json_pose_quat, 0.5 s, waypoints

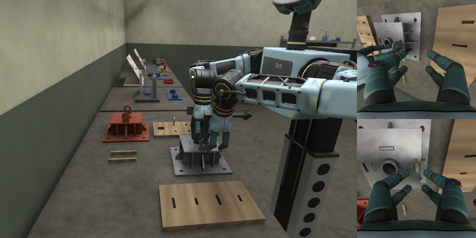R 407 59 133, 2 5 -100, 2 100 5, 26, tips 19 -21 131, 19 21 131, -19 19 130, -19 -18 130. L 391 172 180, -1 -44 -90, 1 90 -44, 40, tips 19 28 131, 19 -28 131, -19 -28 131, -19 28 132. Base. Camera 607 815 498, -14 -93 -35, -99 14 3
{"right": {"position": [0.407, 0.059, 0.133], "rotation": [0.012, 0.010, 1.000, 0.027], "gripper": 0.026, "thumb": [0.019, -0.021, 0.131], "index": [0.019, 0.021, 0.131], "middle": [-0.019, 0.019, 0.130], "ring": [-0.019, -0.018, 0.130]}, "left": {"position": [0.391, 0.172, 0.180], "rotation": [0.002, -0.006, -0.975, 0.224], "gripper": 0.040, "thumb": [0.019, 0.028, 0.131], "index": [0.019, -0.028, 0.131], "middle": [-0.019, -0.028, 0.131], "ring": [-0.019, 0.028, 0.132]}, "base": [0.000, 0.000, 0.000]}

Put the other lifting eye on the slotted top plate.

{"right": {"position": [0.417, -0.039, 0.159], "rotation": [0.006, 0.180, 0.983, 0.022], "gripper": 0.028, "thumb": [0.019, -0.023, 0.131], "index": [0.019, 0.022, 0.131], "middle": [-0.019, 0.022, 0.131], "ring": [-0.019, -0.022, 0.131]}, "left": {"rotation": [0.002, -0.006, -0.975, 0.223]}}
